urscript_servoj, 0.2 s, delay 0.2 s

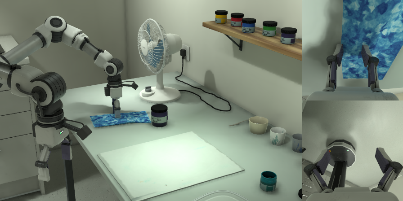R joints 133 0 56 0 -77 0, 680 -248 239, 0 0 -100, 0 -100 0, 96. L joints 148 63 93 -64 -56 36, 462 599 15, 1 0 -100, 55 -83 1, 42. Torso joints 513. Camera 1233 -1062 806, -32 87 -37, 94 33 -2
servoj([2.3225, 0.0012, 0.9747, 0.0007, -1.3474, -0.0010]) # right
rq_move(0) # right
servoj([2.5897, 1.0989, 1.6155, -1.1238, -0.9841, 0.6352]) # left
rq_move(143) # left
set_torso([0.513])

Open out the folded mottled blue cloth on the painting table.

servoj([2.3188, 0.0013, 0.9690, -0.0003, -1.3492, -0.0007]) # right
servoj([2.7442, 1.2738, 1.6565, -1.3117, -1.1483, 0.6774]) # left
rq_move(161) # left
